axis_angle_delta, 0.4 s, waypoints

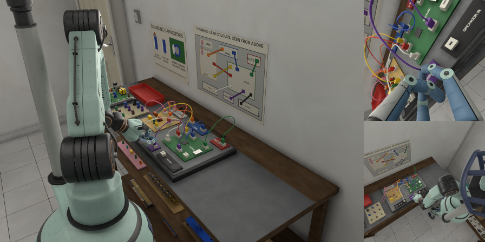R 313 328 76, 72 -1 -69, -69 1 -72, 12, tips 0 28 99, 7 -3 144, -6 -2 144. Base. Camera -115 -676 758, 43 76 -49, 84 -53 -8

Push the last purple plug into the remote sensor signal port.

position: 0.1 -0.1 -0.1; rotation: -0.42 0.90 0.09 0.5; gripper: 2.3; thumb: 0.0 0.0 0.2; index: 0.3 1.5 0.5; middle: -0.4 1.6 0.5
base: 0.0 0.0 0.0
